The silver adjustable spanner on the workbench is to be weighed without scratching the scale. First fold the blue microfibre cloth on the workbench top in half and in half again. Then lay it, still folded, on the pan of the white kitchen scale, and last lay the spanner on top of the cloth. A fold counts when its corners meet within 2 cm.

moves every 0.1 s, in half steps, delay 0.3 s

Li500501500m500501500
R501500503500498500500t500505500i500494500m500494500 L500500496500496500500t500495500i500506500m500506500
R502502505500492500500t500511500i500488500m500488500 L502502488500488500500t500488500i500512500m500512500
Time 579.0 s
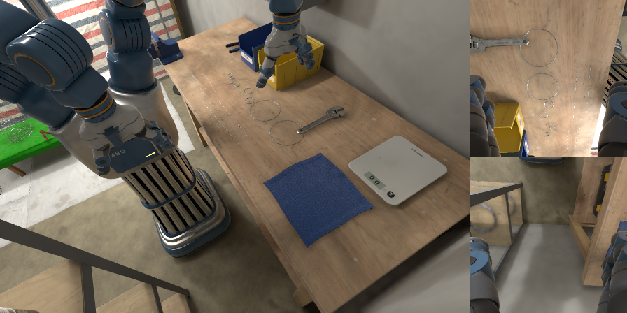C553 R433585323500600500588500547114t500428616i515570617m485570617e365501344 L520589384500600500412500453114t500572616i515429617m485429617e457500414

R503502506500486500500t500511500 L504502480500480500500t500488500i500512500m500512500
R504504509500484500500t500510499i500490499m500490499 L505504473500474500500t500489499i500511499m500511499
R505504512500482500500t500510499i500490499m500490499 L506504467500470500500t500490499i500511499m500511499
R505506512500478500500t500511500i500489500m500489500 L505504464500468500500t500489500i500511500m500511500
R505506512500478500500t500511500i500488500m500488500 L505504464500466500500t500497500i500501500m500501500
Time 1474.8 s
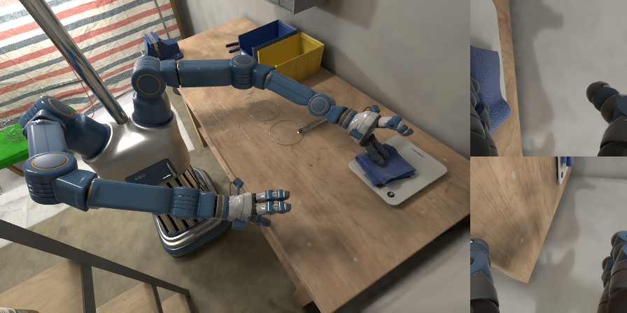C553 R504638306595532496532405499114t500429616i515571617m485570617e380595318 L589630348568508427505400495103t500549616i515424614m485424615e489625433

L495500502500520500500
L495500502500516500500
L496498503500514500500
L496500503500512500500
L497498501500508500500
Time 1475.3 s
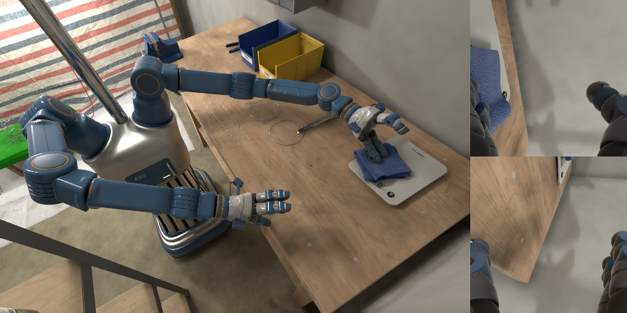C553 R504638306595532496532405499114t500429616i515571617m485570617e380595318 L587630350552507415504400494103t500549616i515424614m485424615e488628427

hold
hold
hold
L499494502
L499484502
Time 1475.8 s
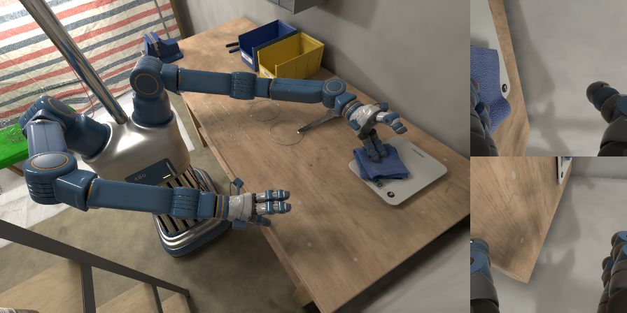C553 R504638306595532496532405499114t500429616i515571617m485570617e380595318 L587629350546507411503400494103t500549616i515424614m485424615e489626424

L501476503500496500500
L501474503500490500500
L501478503500480500500
L500482500500472500500
L498488499500472500500
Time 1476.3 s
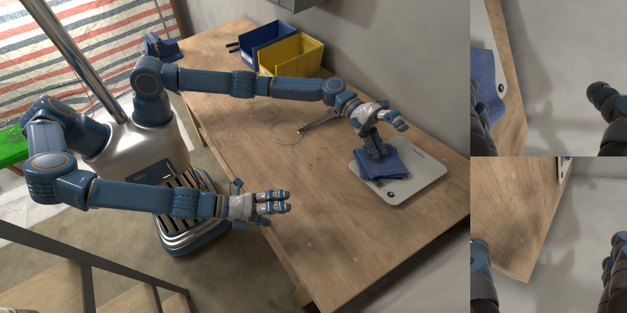C553 R504638306595532496532405499114t500429616i515571617m485570617e380595318 L587626350547507412504400494103t500549616i515424614m485423614e489625428

L494494495500476500500
L495498493500478500500
L495504493498480499500
L500508504500478500500
L503512511500476500500
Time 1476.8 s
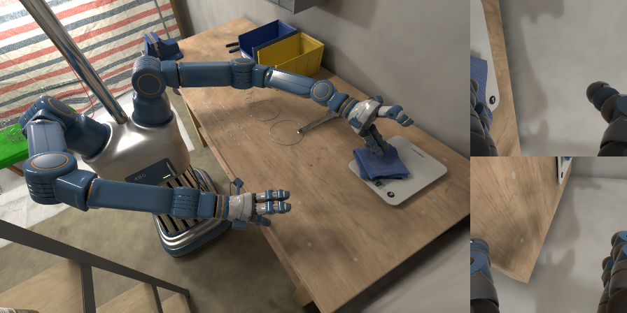C553 R504638306595532496532405499114t500429616i515571617m485570617e380595318 L586623349566507425505400495103t500549616i515424614m485423614e490614438

L507512513500478500500e500440466
L504520505502484501500e500470470
L502520501502490501500e499494486
L499520502
L500512500
